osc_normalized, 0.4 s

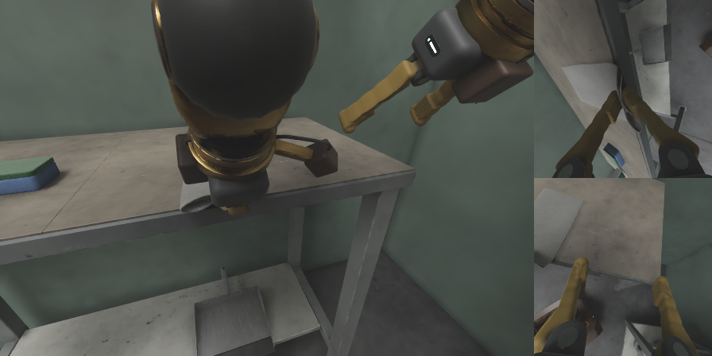R 501 42 957, 50 50 -71, 70 -71 0, 100. L 366 204 865, 45 44 -78, -56 -55 -62, 3. Camera 169 43 1020, 78 42 -46, 47 -88 -1

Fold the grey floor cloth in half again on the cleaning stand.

[0.000, 0.000, 0.000, 0.000, 0.000, 0.000, -0.99, 0.094, 0.100, 0.301, -0.250, 0.265, 0.007, 1.00]
